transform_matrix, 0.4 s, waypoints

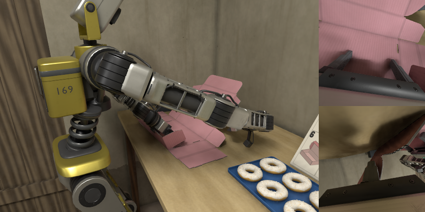R 555 -79 70, -6 95 -31, -100 -6 0, 0. L 367 33 18, 72 -6 -69, -8 -100 0, 110. Base. Camera -119 -773 477, 43 84 -32, 88 -47 -5
right matrix: 0.019 -0.998 -0.056 0.555 -0.311 -0.060 0.949 -0.079 -0.950 -0.001 -0.312 0.070; gripper: 0.000
left matrix: 0.689 -0.082 0.720 0.367 -0.057 -0.997 -0.060 0.033 0.722 0.000 -0.692 0.018; gripper: 0.110
base: 0.000 0.000 0.000

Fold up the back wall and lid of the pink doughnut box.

right matrix: 0.091 -0.966 -0.242 0.513 -0.355 -0.259 0.898 -0.067 -0.931 0.004 -0.366 0.095
left matrix: 0.703 -0.082 0.707 0.366 -0.060 -0.997 -0.055 0.035 0.709 -0.004 -0.705 0.011
